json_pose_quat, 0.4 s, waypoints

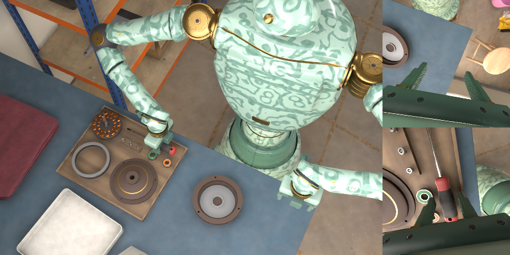R 302 -298 35, 0 0 -100, -99 11 0, 47. L 373 184 186, 0 0 -100, 0 100 0, 80. Base. Camera 855 114 1545, -39 -20 -90, -40 92 -4
{"right": {"position": [0.302, -0.298, 0.035], "rotation": [0.000, 0.666, -0.746, 0.001], "gripper": 0.047}, "left": {"position": [0.373, 0.184, 0.186], "rotation": [0.001, 0.000, -1.000, 0.000], "gripper": 0.080}, "base": [0.000, 0.000, 0.000]}

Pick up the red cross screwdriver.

{"right": {"rotation": [0.000, 0.668, -0.744, 0.001], "gripper": 0.000}}
